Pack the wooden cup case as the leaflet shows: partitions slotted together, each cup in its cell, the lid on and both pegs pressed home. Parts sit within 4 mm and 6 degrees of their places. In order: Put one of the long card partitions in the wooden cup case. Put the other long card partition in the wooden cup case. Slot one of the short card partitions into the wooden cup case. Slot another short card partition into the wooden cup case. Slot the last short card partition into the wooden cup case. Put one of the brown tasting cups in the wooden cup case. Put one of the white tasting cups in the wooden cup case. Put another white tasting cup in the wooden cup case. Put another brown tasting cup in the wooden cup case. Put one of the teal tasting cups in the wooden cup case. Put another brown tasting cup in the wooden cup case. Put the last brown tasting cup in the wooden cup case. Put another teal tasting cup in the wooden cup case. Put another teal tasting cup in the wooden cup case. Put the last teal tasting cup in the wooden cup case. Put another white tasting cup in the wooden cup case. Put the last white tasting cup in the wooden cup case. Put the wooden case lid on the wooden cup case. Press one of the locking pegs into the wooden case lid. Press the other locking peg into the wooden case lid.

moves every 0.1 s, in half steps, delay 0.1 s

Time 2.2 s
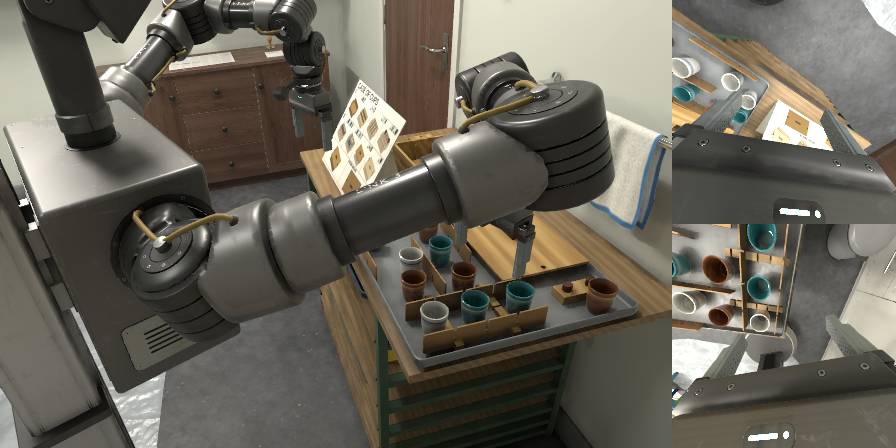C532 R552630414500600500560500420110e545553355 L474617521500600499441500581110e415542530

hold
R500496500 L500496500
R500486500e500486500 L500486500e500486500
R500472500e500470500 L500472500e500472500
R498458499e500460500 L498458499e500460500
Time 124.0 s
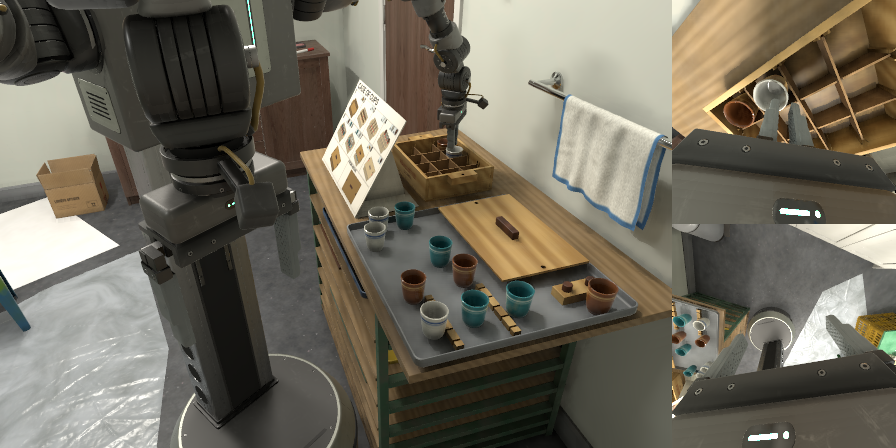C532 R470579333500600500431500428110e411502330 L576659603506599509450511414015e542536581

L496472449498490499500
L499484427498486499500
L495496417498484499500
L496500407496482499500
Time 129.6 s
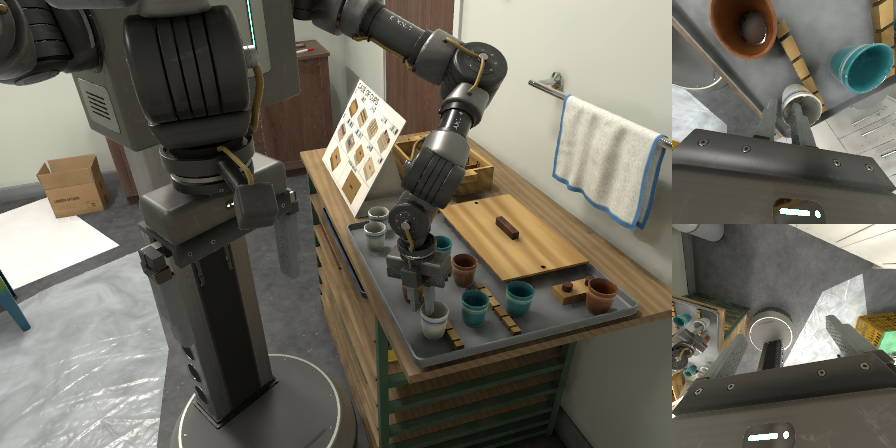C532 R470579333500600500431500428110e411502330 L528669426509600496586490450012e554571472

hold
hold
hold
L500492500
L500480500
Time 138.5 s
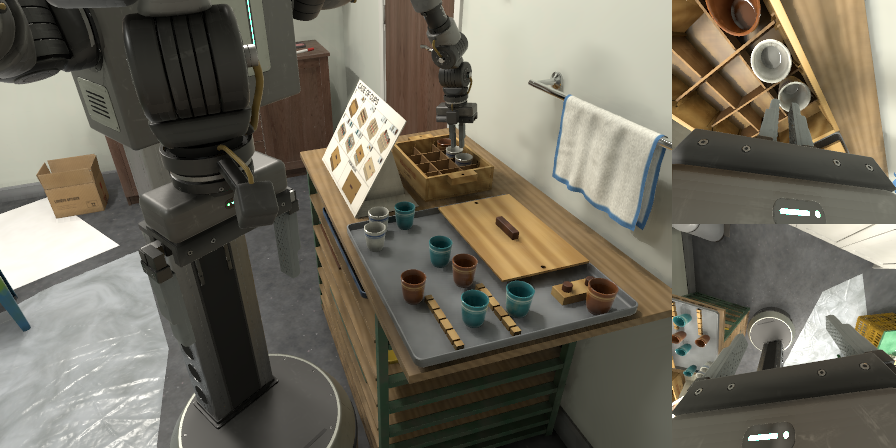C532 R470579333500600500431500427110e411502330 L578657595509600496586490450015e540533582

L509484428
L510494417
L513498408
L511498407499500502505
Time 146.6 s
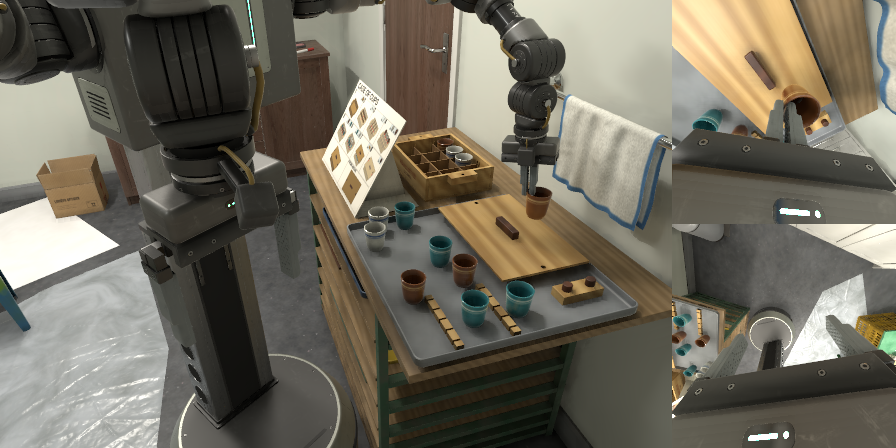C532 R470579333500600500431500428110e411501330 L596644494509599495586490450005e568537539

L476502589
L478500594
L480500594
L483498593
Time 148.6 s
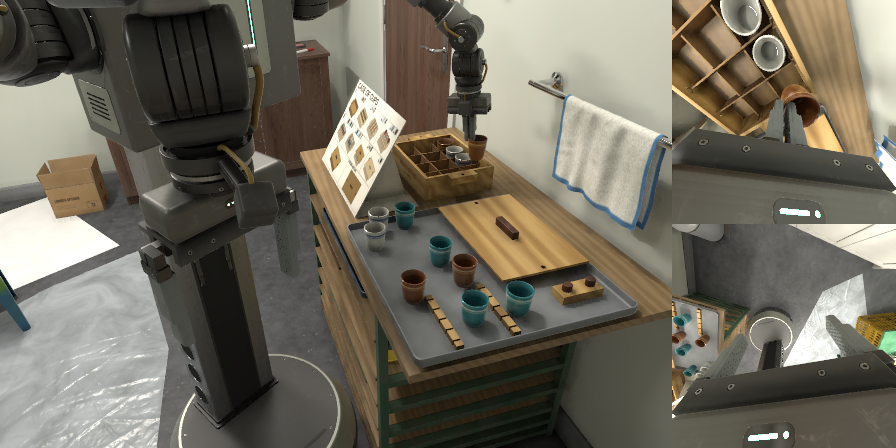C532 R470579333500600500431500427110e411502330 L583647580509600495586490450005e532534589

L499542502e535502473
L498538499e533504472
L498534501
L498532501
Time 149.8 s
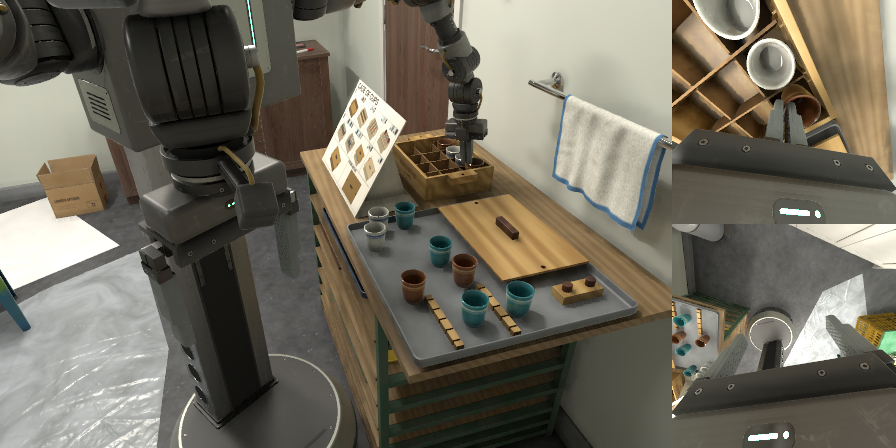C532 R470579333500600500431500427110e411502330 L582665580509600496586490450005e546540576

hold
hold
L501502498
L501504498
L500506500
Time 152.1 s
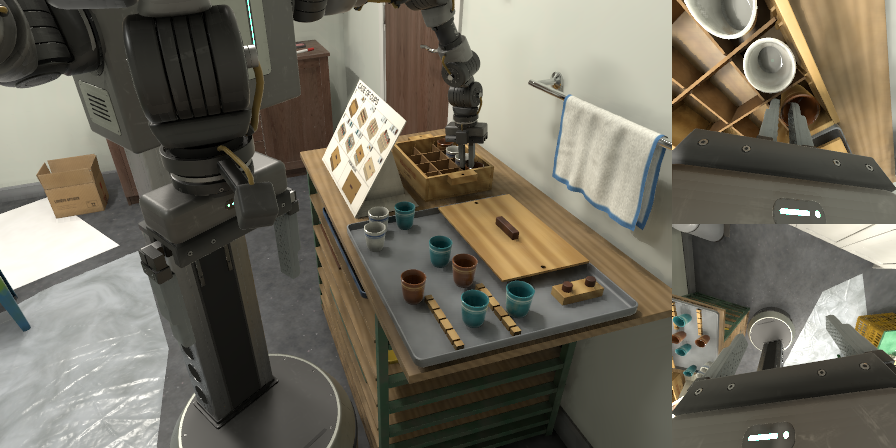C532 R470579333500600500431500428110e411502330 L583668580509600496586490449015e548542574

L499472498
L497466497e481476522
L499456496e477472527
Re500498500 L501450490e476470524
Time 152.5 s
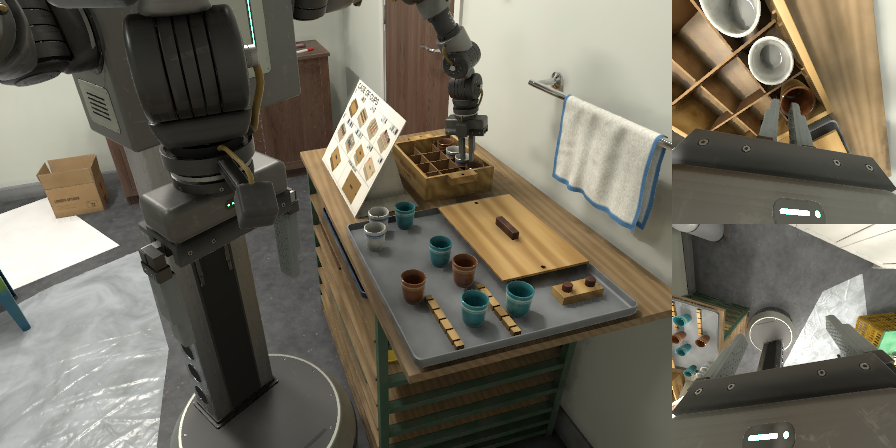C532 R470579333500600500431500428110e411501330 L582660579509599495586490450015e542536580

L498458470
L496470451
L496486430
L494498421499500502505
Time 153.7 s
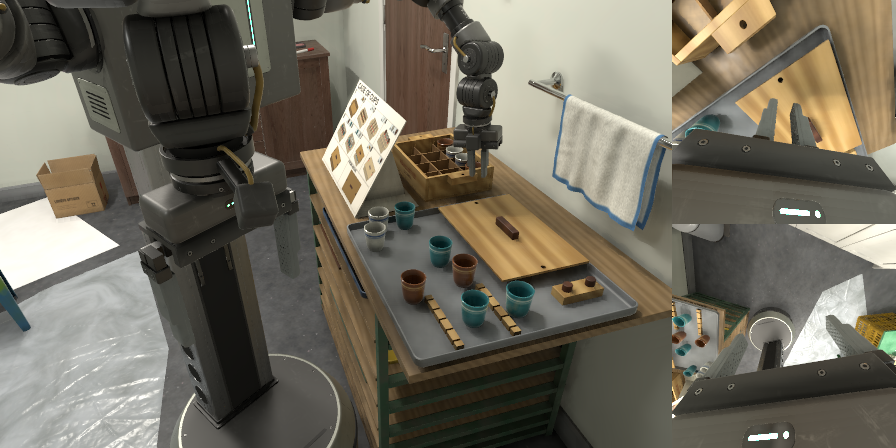C532 R470579333500600500431500428110e411501330 L579652532509600495586490450020e549538573

L496502409
L494504407
L493504404500500500496
L492502408500500500497
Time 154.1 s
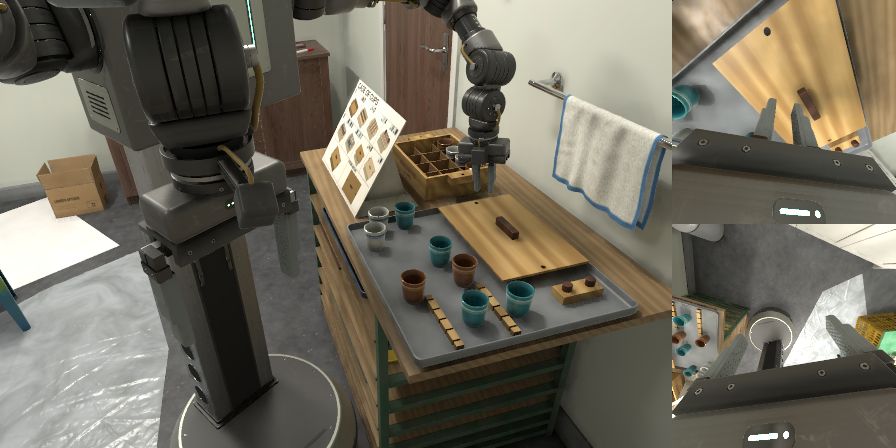C532 R470579333500600500431500428110e411501330 L578653512509599495586490450023e556543562

L494502408
L493502404e534518420
L494504408
L496504407
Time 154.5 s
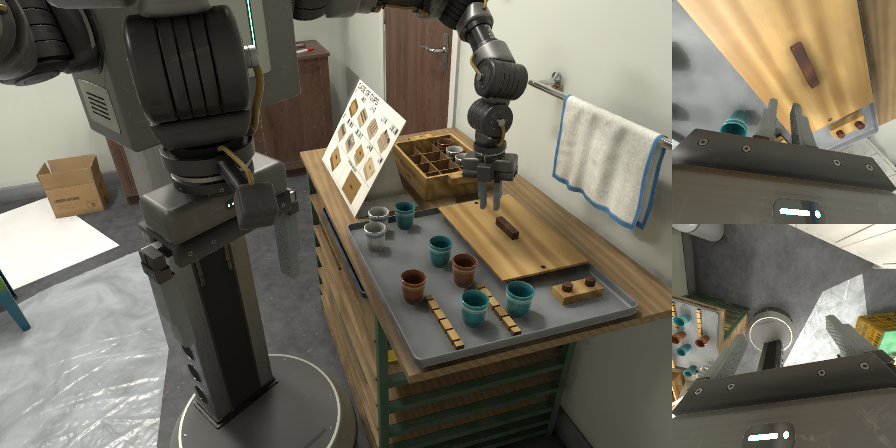C532 R470579333500600500431500427110e411502330 L576654489509599495586490450020e565548542

L495504413
L495502417
L494498421
L495498425500500500505
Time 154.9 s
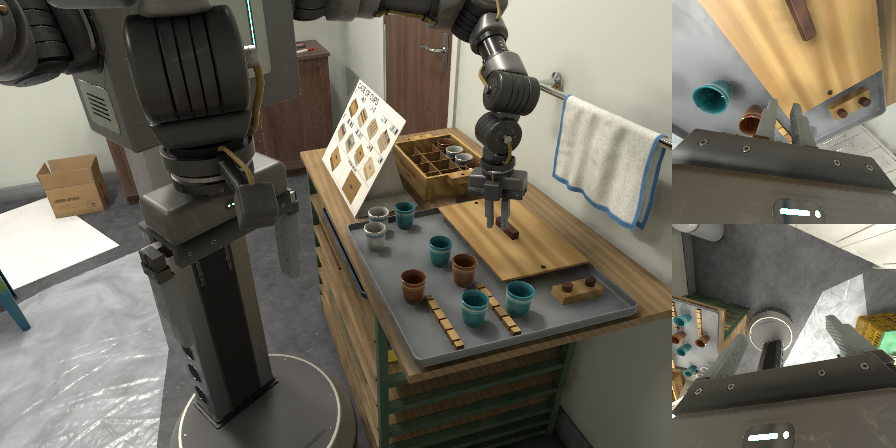C532 R470579333500600500431500428110e411501330 L575654473509600496586490450020e568551530

L494500427
L495502432
L496500436500500500497e502502438
L497498441
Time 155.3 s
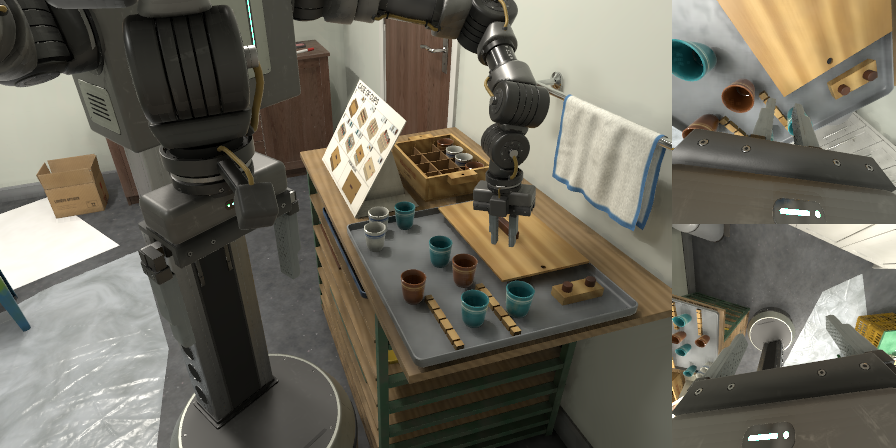C532 R470579333500600500431500428110e411502330 L574654457509600496586490450025e569554515

L496500444
L495502446
L496504451
L497510453
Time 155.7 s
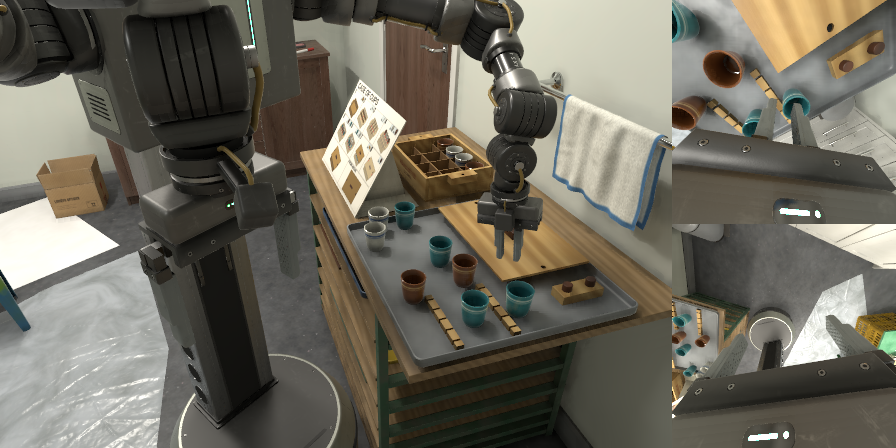C532 R470579333500600500431500428110e411501330 L573655445509600496586490450022e569555503

L498520466
L499530481
L500532494
L500530500
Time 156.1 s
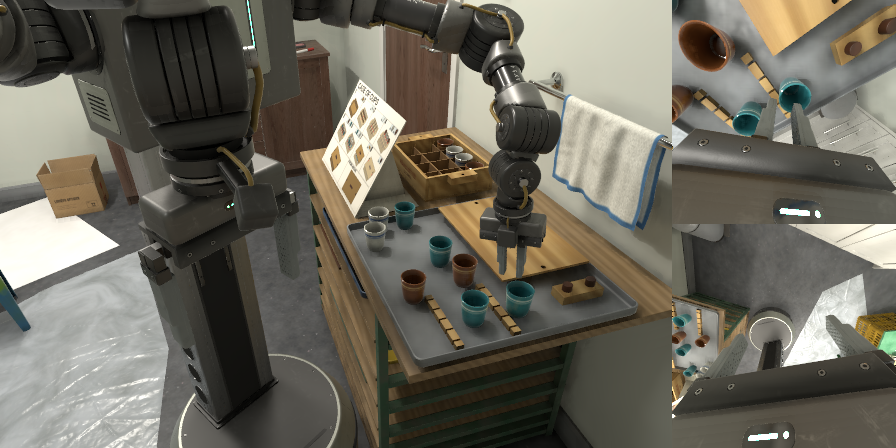C532 R470579333500600500431500428110e411501330 L573661439508600496586491450022e566559494

L499528502
L500526500
L500522500
L500520500
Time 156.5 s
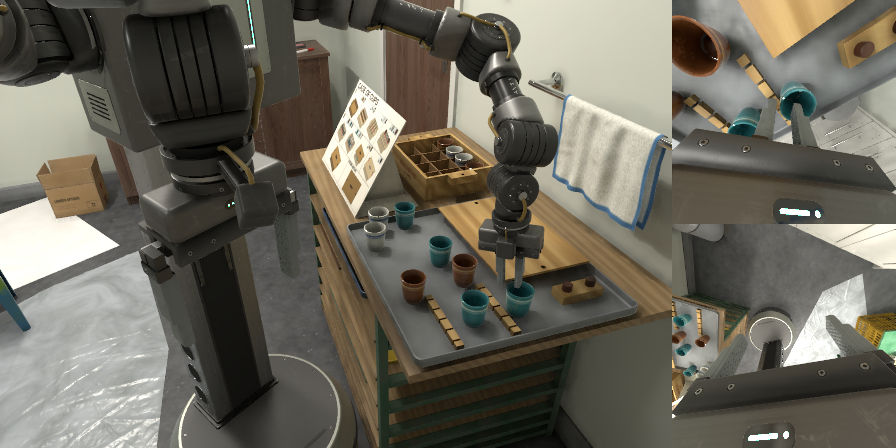C532 R470579333500600500431500428110e411501330 L573666439509600496586490450022e565562493

L500516500
L500512500
L500506500
hold
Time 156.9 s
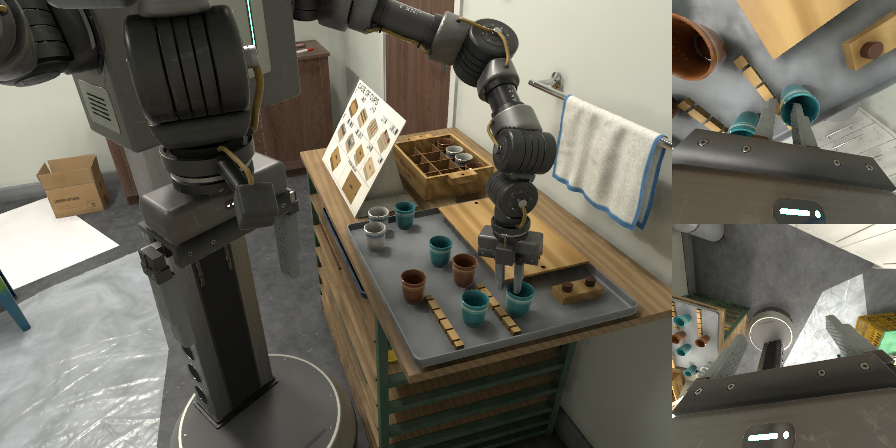C532 R470579333500600500431500428110e411501330 L573669439509600496586490450022e564565493

hold
L498500499500500500478
hold
hold
hold
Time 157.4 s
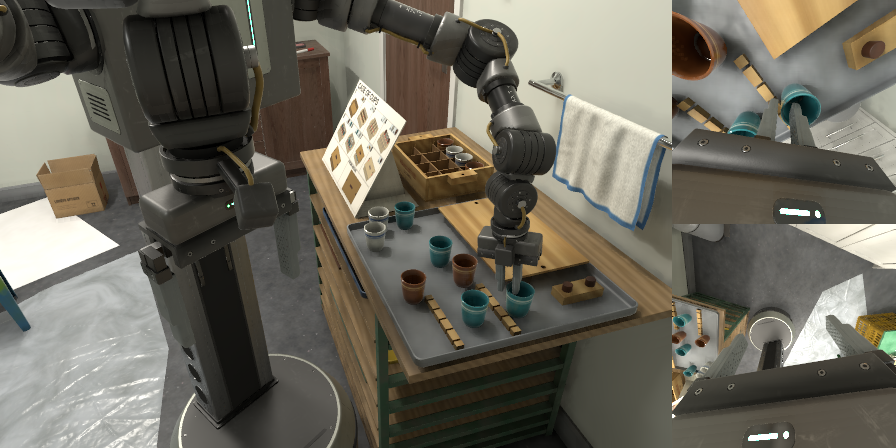C532 R470579333500600500431500428110e411502330 L573669439509600496586490450010e564565492

hold
hold
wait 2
L499490502
L499480502
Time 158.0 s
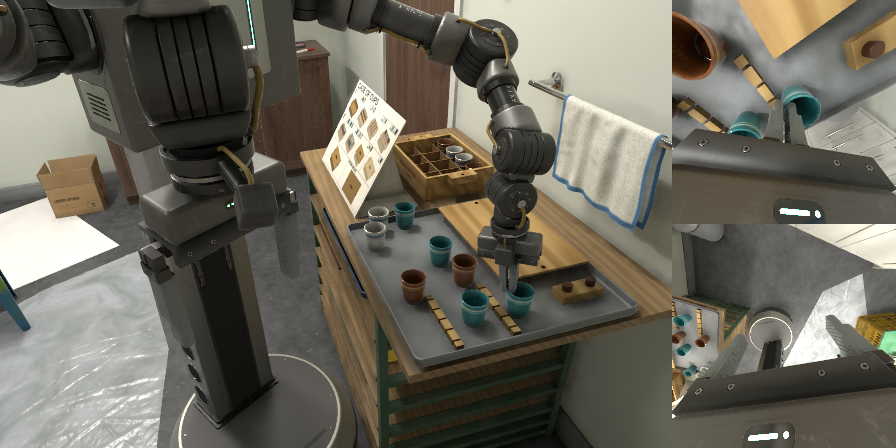C532 R470579333500600500431500428110e411502330 L573668439509600496586490450005e564564493

L502468499e509476505
L502462499e511470505
L502454501
L500448500
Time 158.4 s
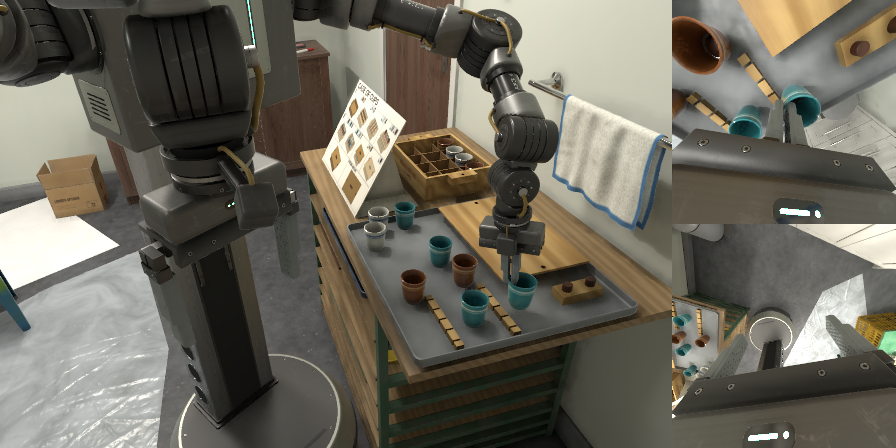C532 R470579333500600500431500428110e411502330 L573662439509600495586490450005e566561494

L499440498
L497436503
L501442525
L501456554
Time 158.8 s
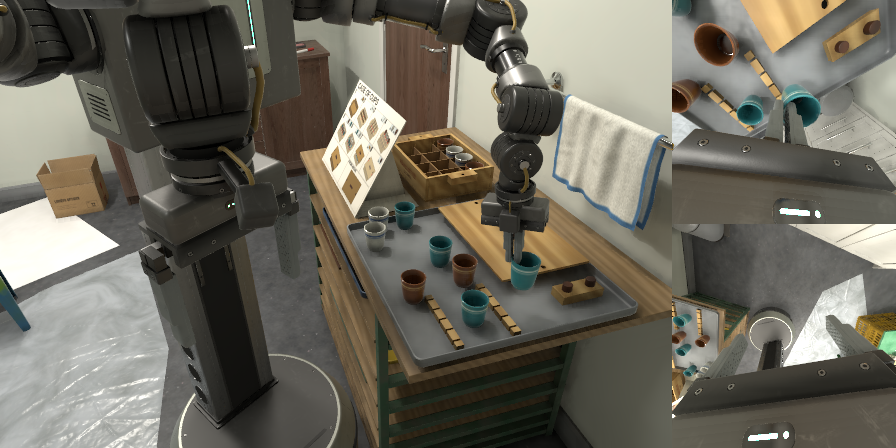C532 R470579333500600500431500428110e411502330 L573649440509599495586490450005e568553496

L502476578
L502492592
L499502596
L497500595e497486589
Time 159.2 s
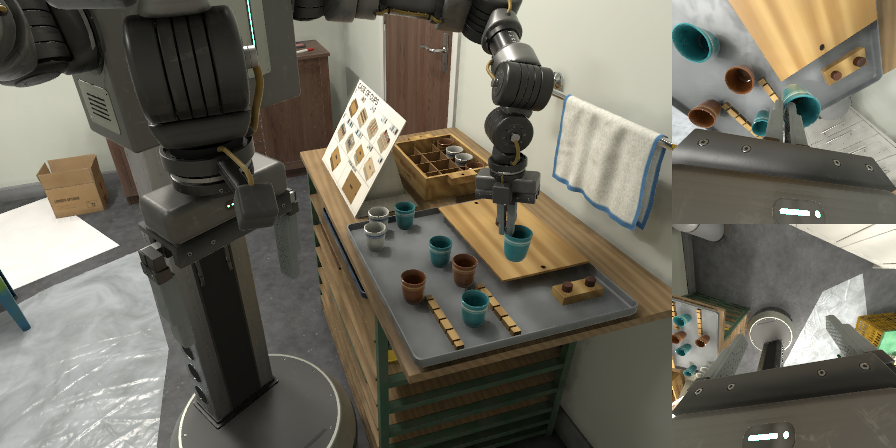C532 R470579333500600500431500427110e411502330 L574645457509600496586490450005e570549512

L497500595e492484591
L497498593e485486592
L499498596e481486592
L498500598e475486591
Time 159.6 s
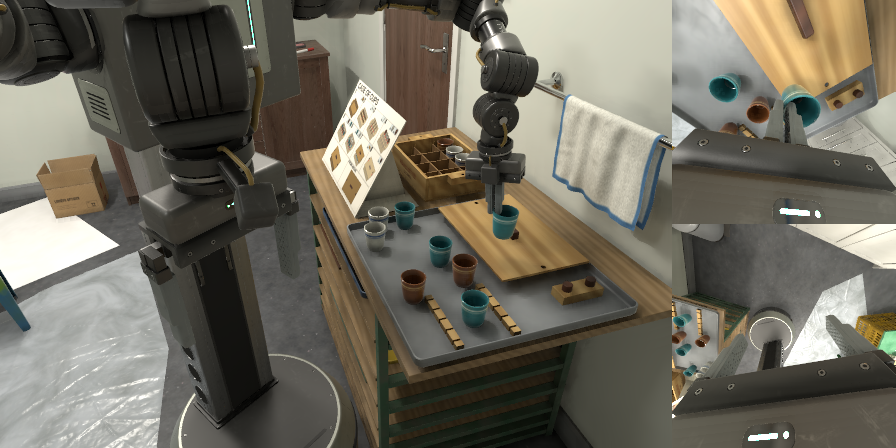C532 R470579333500600500431500428110e411501330 L573644477509600496586490450005e569547532

L501500596
L501498594
L499498594
L497498593
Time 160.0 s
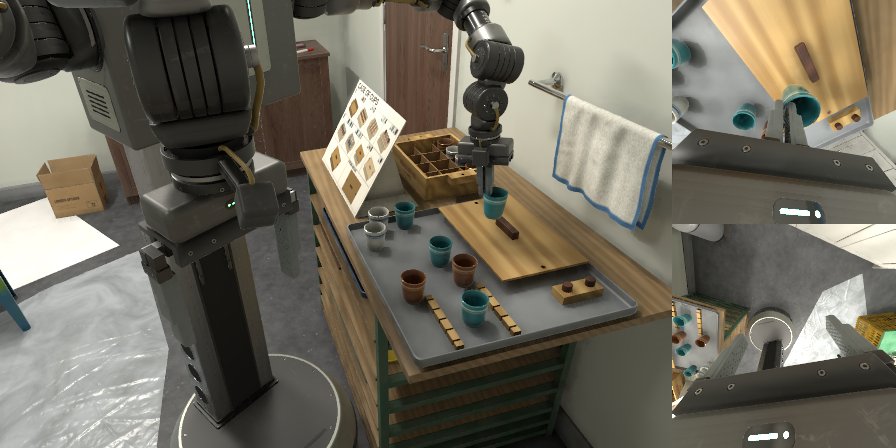C532 R470579333500600500431500428110e411501330 L573644498509600496586490450005e562543551

L497500595
L494500598
L492500598
L493498594
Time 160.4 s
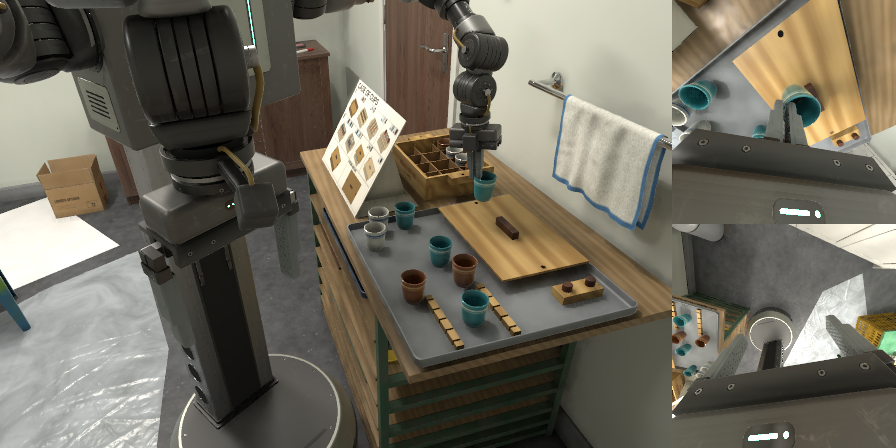C532 R470579333500600500431500428110e411501330 L572644519509600496586490450005e553539568

L496498593
L496498593e449480554
L494498590e450480548
L491498585e455480541
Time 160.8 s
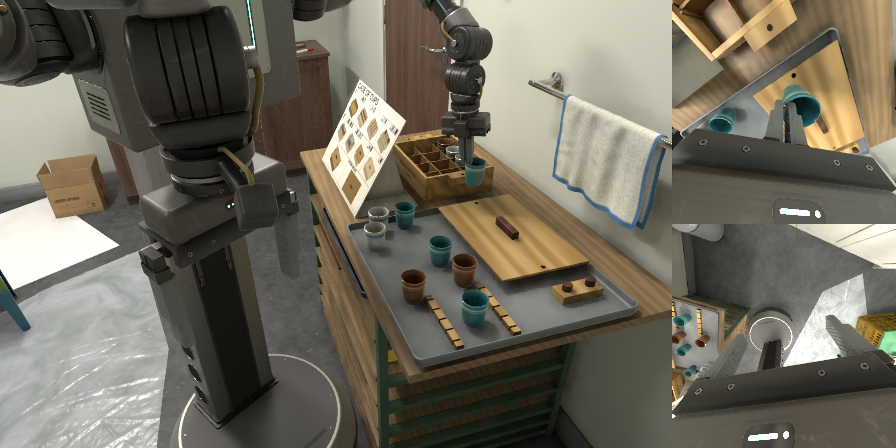C532 R470579333500600500431500427110e411502330 L571644539509600496586490450005e542533580

L491500581e461478534
L490502576e465484527
L492500571
L490498568
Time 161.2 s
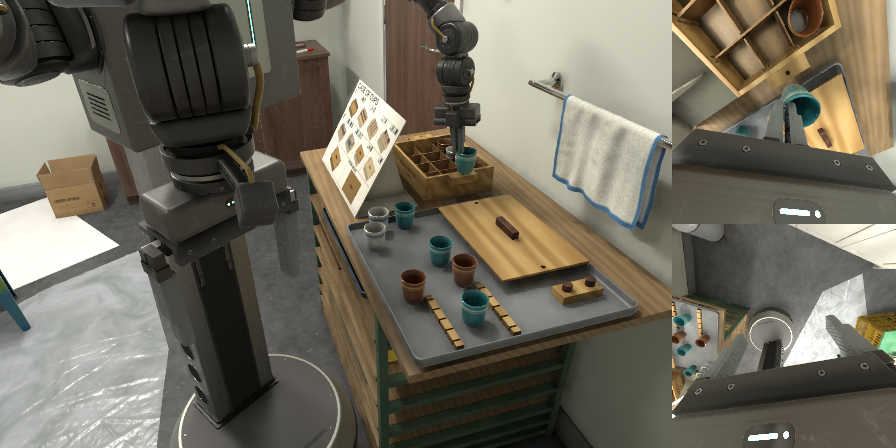C532 R470579333500600500431500427110e411501330 L569645556508600495586490450005e533529587

L491496564
L489500559
L490506555
L494514548
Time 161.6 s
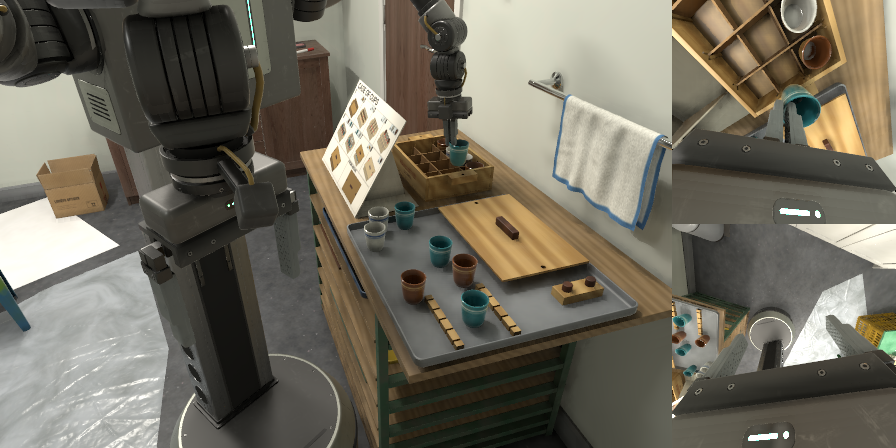C532 R470579333500600500431500428110e411502330 L567645570508600496586490450005e528526591

L498528529
L500538513
L499542502
L498538499
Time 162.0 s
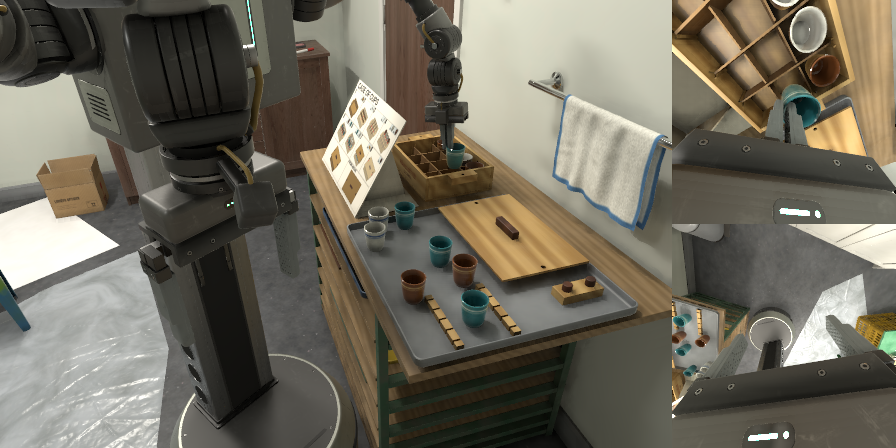C532 R470579333500600500431500428110e411502330 L567651576508600495586490450005e529528590

L498536499
L498534499
L498530499
L500526500
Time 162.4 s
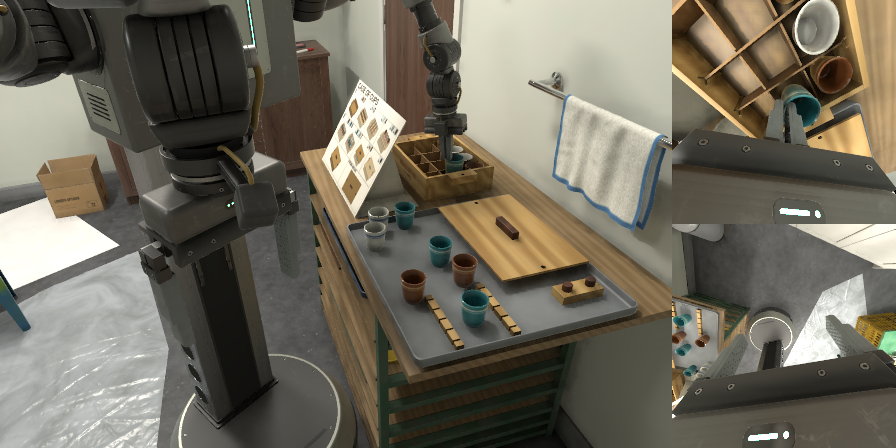C532 R470579333500600500431500428110e411502330 L566659576508600496586490450005e535532586

L500522500
L500520500
L499516502
L500510500
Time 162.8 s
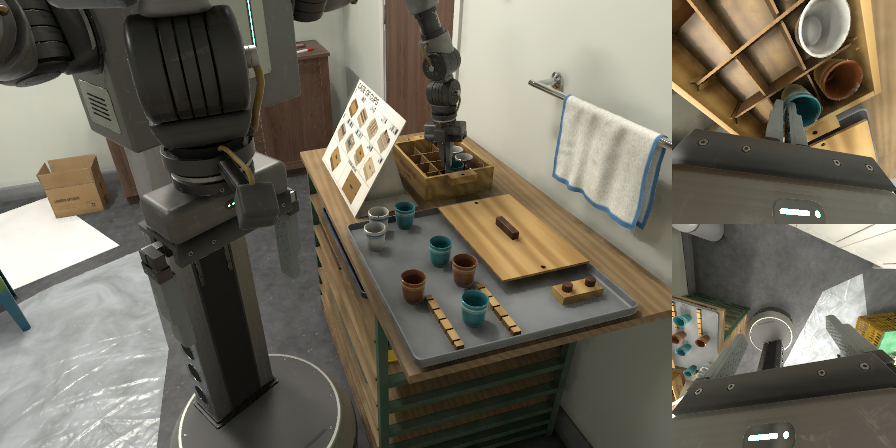C532 R470579333500600500431500428110e411502330 L566665576509600496586490450005e539535583

hold
L500502500
hold
hold
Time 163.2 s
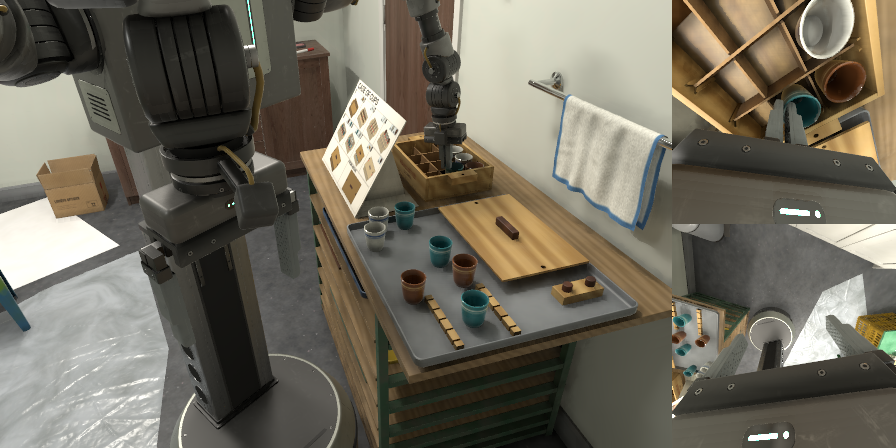C532 R470579333500600500431500428110e411502330 L567666576509600496586490450005e541536581

hold
L498500499
L499502498
L501504498
L500506500
L500506500
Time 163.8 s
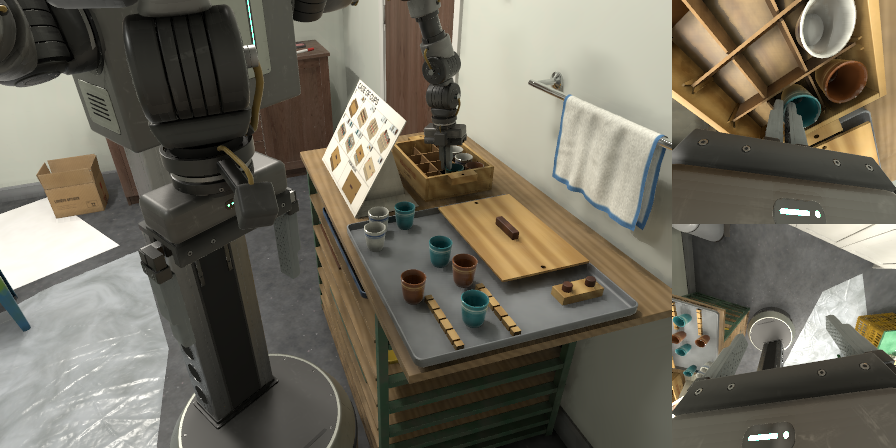C532 R470579333500600500431500428110e411502330 L567666576509600496586490450005e541537581

L500506500
L500504500
L500502500
hold
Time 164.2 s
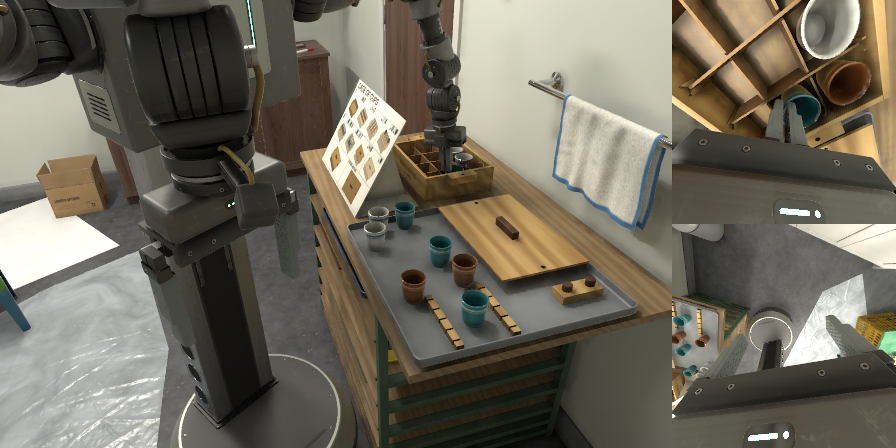C532 R470579333500600500431500428110e411502330 L567668576509600496586490450005e542538580

hold
L500500500500500500515
L500500500500500500510
hold
hold
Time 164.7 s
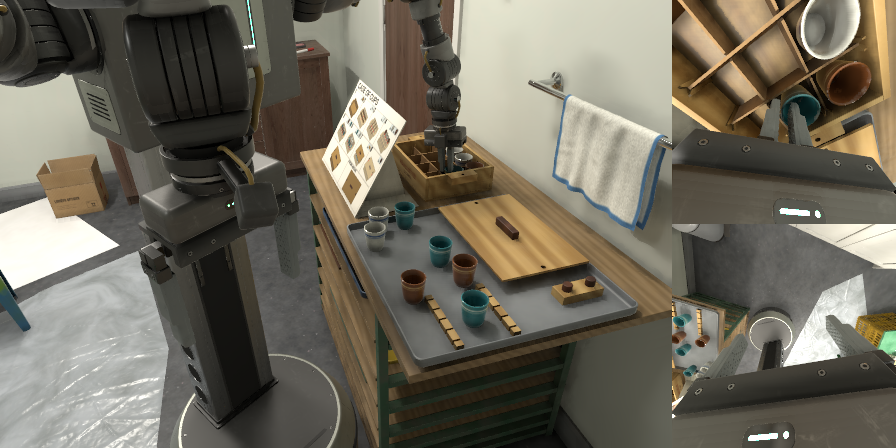C532 R470579333500600500431500428110e411502330 L567668576509600496586490450019e543538580

hold
hold
L498490499
L500480500
L500470500
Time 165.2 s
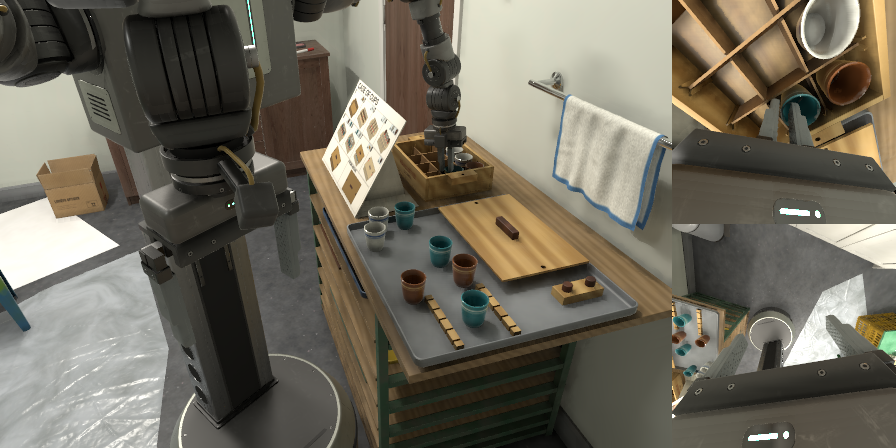C532 R470579333500600500431500428110e411502330 L567667575509600496586490450015e542537580

L501462498e479474521
Re500498500 L501454496e478466518
L500454492
L502462473
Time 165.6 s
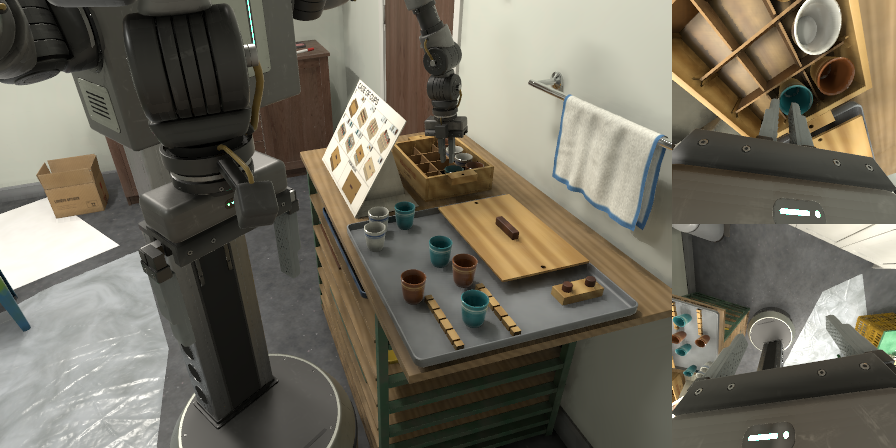C532 R470579333500600500431500428110e411501330 L567658575509600496586490450015e536530586

L507472450498500499504
L508484431
L509494419
L510498409
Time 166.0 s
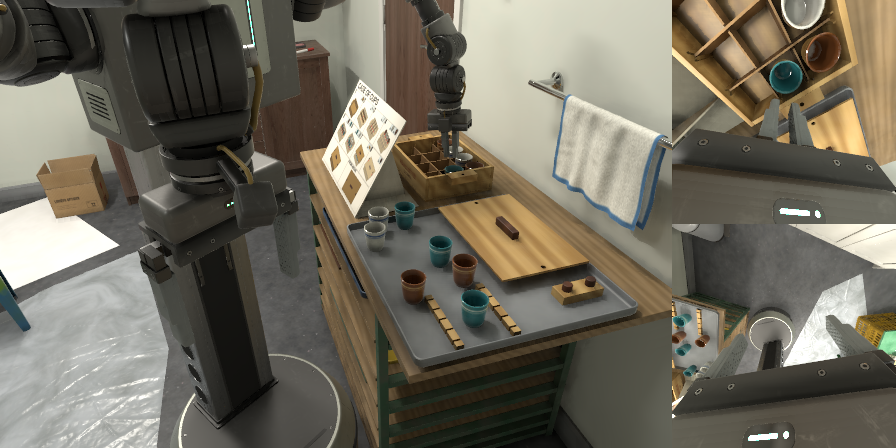C532 R470579333500600500431500428110e411501330 L568653566509599495586490450017e535529586

L509498405
L505498406
L501498406
L497500405
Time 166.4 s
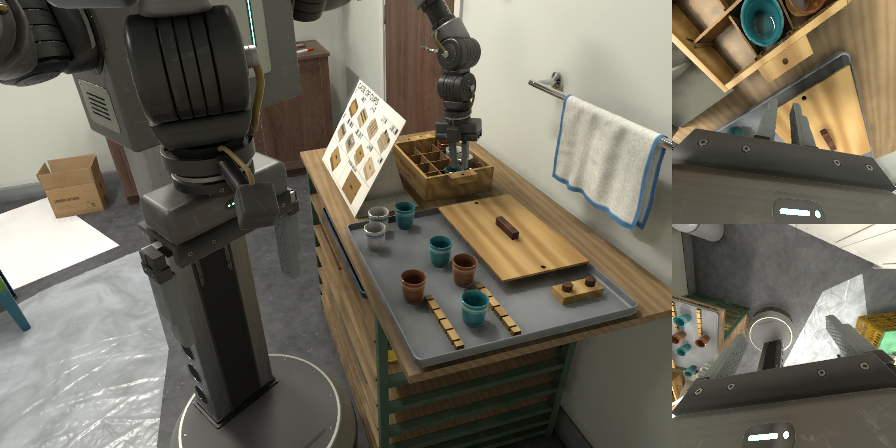C532 R470579333500600500431500428110e411501330 L570652546509599495586490450019e542533581

L495504405
L490504407
L484502408
L481500411
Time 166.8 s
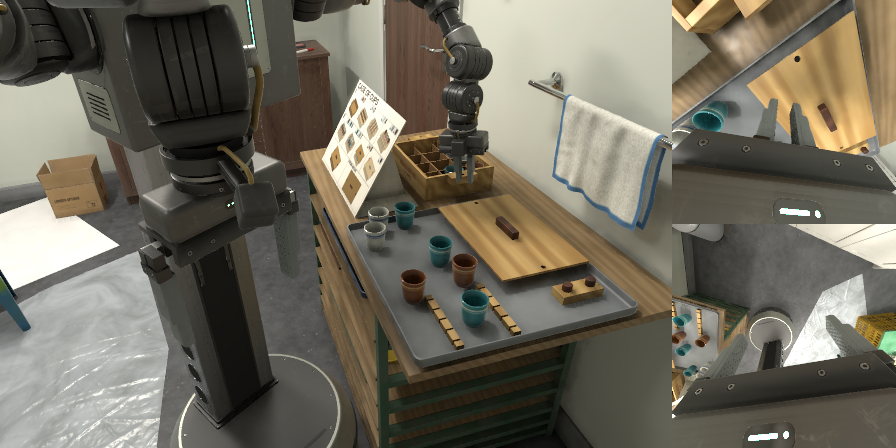C532 R470579333500600500431500428110e411501330 L568653525509599495586490450019e550540572

L478500412
L474500411
L473500417502500501505e538526430
L474500417e535524425
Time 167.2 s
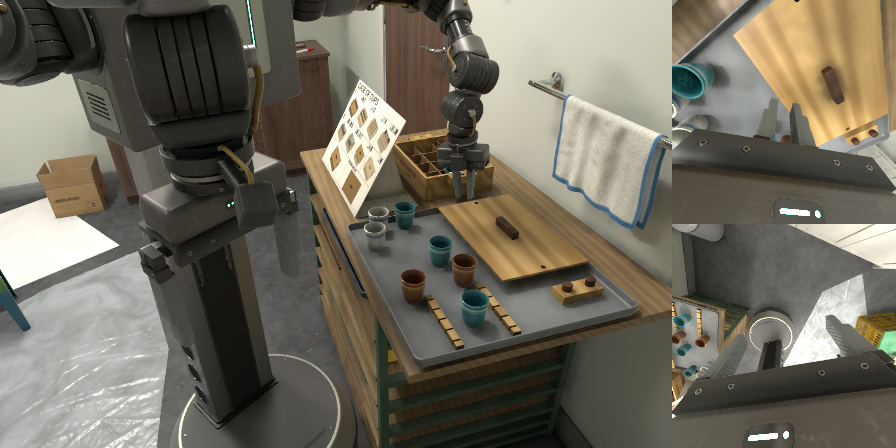C532 R470579333500600500431500428110e411501330 L563653504509599495586490450019e560548555

L478502418500500500500e530524426
L477504424e525524428
L477504429500500500497e522522427
L476502432
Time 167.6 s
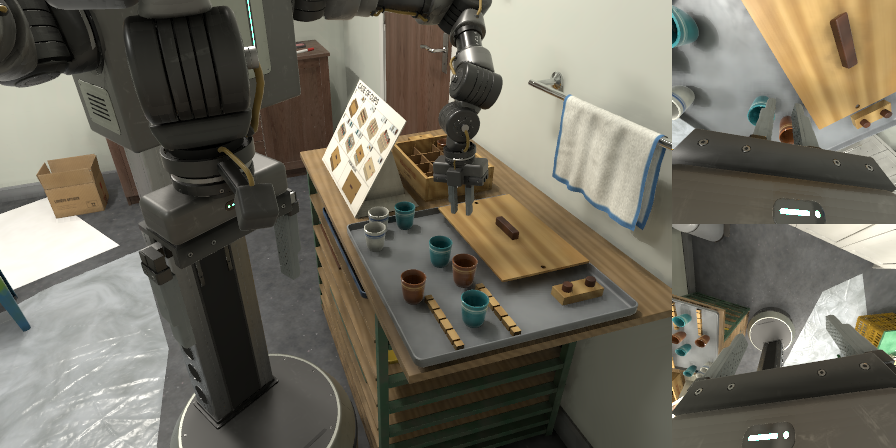C532 R470579333500600500431500428110e411501330 L558653487509600495586490450024e565553539

L478504433
L481504436
L483504439
L483504445
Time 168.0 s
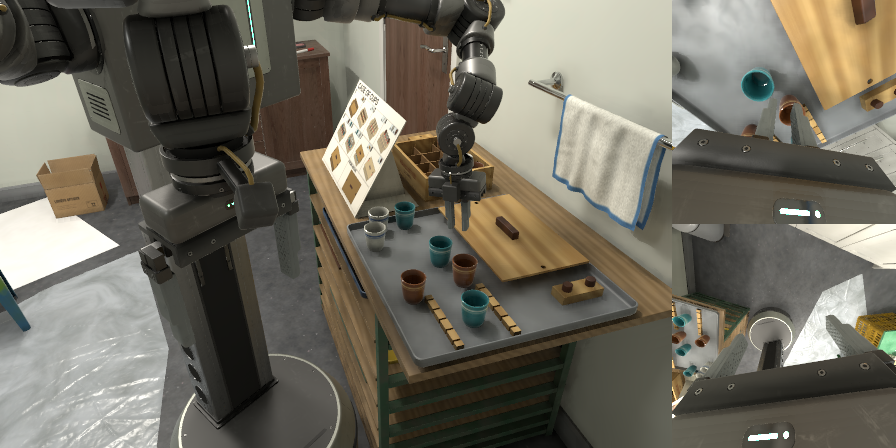C532 R470579333500600500431500428110e411501330 L554654474509600495586490450021e567556528

L482502447
L485504452500500500504
L487508459
L490520470
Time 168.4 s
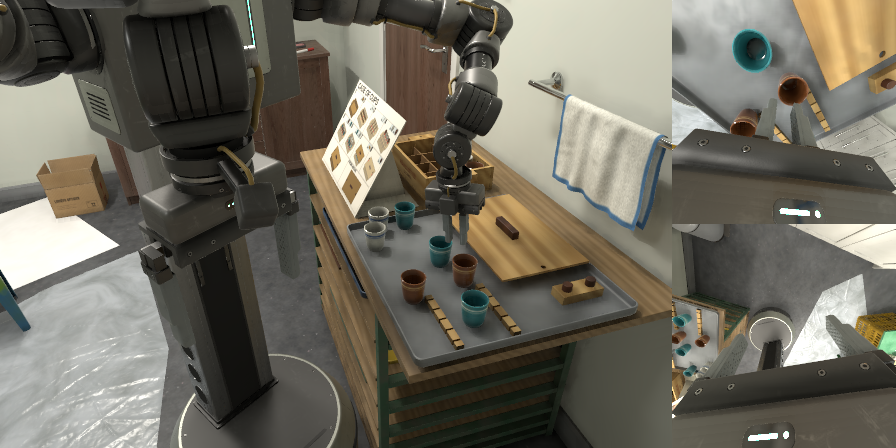C532 R470579333500600500431500428110e411501330 L550655462509600496586490450021e568559515

L495530482
L498534491500500500497e496516486
L499532498
L498528501
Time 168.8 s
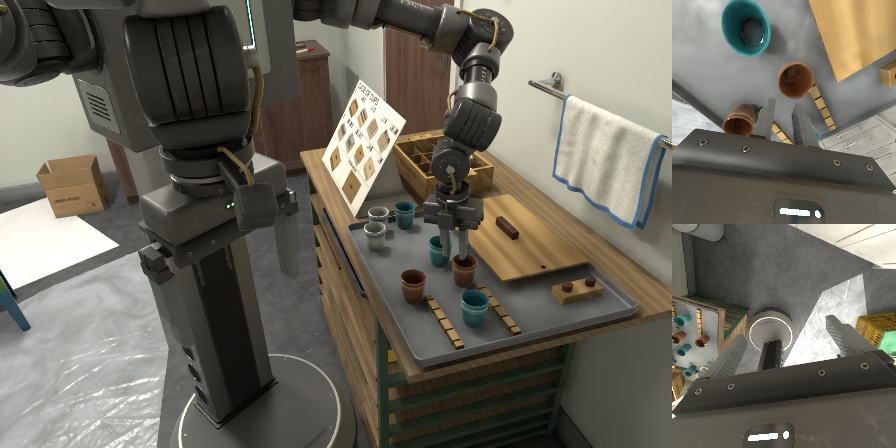C532 R470579333500600500431500427110e411501330 L549661457509600496586490450025e567563510

L499526502
L500522500
L500518500
L498516501
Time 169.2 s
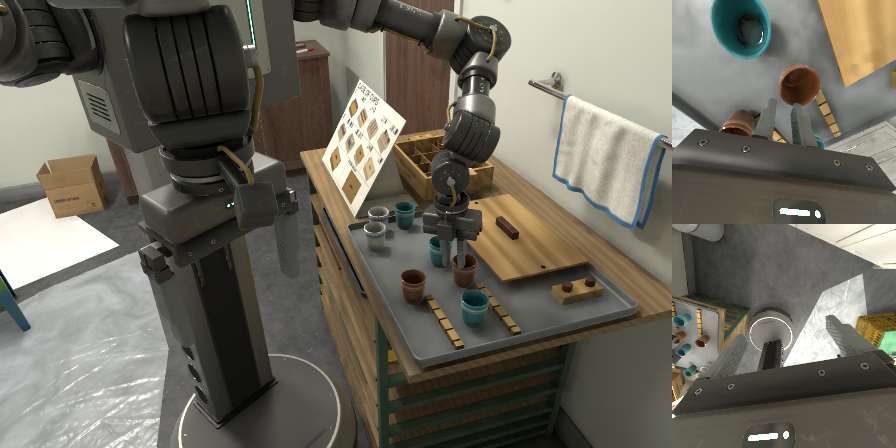C532 R470579333500600500431500428110e411501330 L549667458509600496586490450022e566566509

L499516502
L501516502
hold
hold
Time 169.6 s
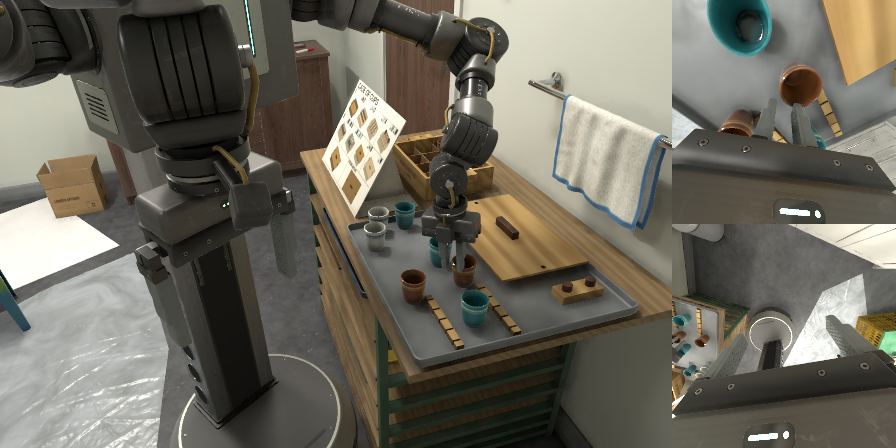C532 R469579333500600500431500428110e411501330 L549667457509599495586489450022e565567509

hold
L502512507
L502508507
L500502506
